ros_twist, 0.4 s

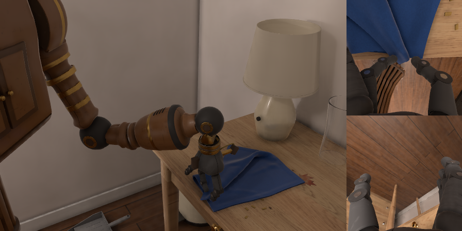R 579 -237 18, 0 0 -100, 0 100 0, 126, tips 0 -75 145, 23 74 147, 0 74 147, -23 74 147. L 542 257 39, 4 -1 -100, 64 -77 4, 26, tips 0 22 145, 23 -99 132, 0 -21 147, -23 -101 131. Camera 651 -502 722, -24 84 -49, 96 27 -1

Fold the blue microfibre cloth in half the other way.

right_twist: {linear: {x: 0.000, y: 0.000, z: 0.000}, angular: {x: 0.00, y: 0.00, z: 0.00}}
right_gripper: {position: 0.126}
right_thumb: {thumb_x: 0.000, thumb_y: 0.000, thumb_z: 0.000}
right_index: {index_x: 0.000, index_y: 0.000, index_z: 0.000}
right_middle: {middle_x: 0.000, middle_y: 0.000, middle_z: 0.000}
right_ring: {ring_x: 0.000, ring_y: 0.000, ring_z: 0.000}
left_twist: {linear: {x: 0.003, y: -0.002, z: 0.054}, angular: {x: -0.01, y: -0.14, z: 0.00}}
left_gripper: {position: 0.027}
left_thumb: {thumb_x: 0.000, thumb_y: 0.000, thumb_z: 0.000}
left_index: {index_x: 0.000, index_y: -0.003, index_z: -0.005}
left_middle: {middle_x: 0.000, middle_y: 0.000, middle_z: 0.000}
left_ring: {ring_x: 0.000, ring_y: -0.002, ring_z: -0.005}
